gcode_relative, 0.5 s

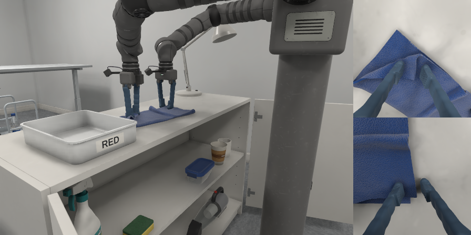R 530 -119 801, 0 0 -100, 94 -35 0, 35. L 585 82 804, 0 0 -100, 9 -100 0, 34. Camera 84 878 1035, 36 -90 -26, -93 -37 0

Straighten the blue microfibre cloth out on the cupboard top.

T1 G91 G1 X0.1 Y0.0 Z0.7 A0.1 B0.1 C0.0 S0.0
T2 G91 G1 X0.6 Y-0.3 Z0.2 A0.1 B-0.1 C0.0 S24.2
